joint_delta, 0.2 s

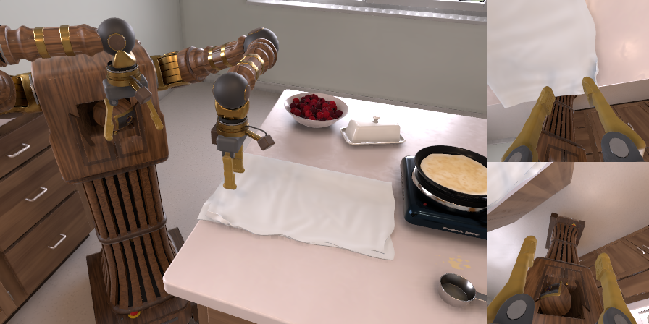R joints 129 7 85 91 127 90 -98, 362 41 1096, 0 0 -100, 0 -100 0, 100. L joints 120 37 68 87 -68 -88 -87, 517 226 1011, 1 1 -100, 75 -67 0, 50. Torso joints 324. Camera 1117 -41 1514, -73 35 -58, 43 90 1

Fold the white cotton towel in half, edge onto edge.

R499500500501500499501500 L491492512493507494520500 T501
